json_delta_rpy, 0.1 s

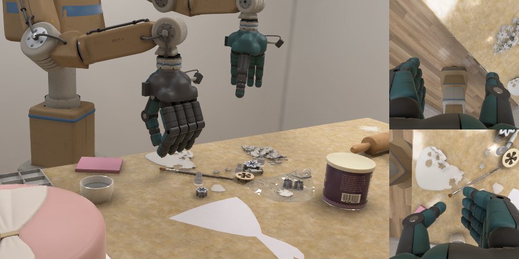R 532 -464 88, 0 0 -100, 85 -53 0, 40, tips 0 -34 180, 43 31 184, 14 31 184, -14 31 184, -43 31 184. L 665 -10 155, 0 0 -100, 0 -100 0, 156, tips 0 97 180, 43 -93 183, 14 -93 183, -14 -93 183, -43 -93 183. Camera 815 -1514 456, -19 94 -30, 97 22 6

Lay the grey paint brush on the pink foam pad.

{"right": {"grip": 0.26}}
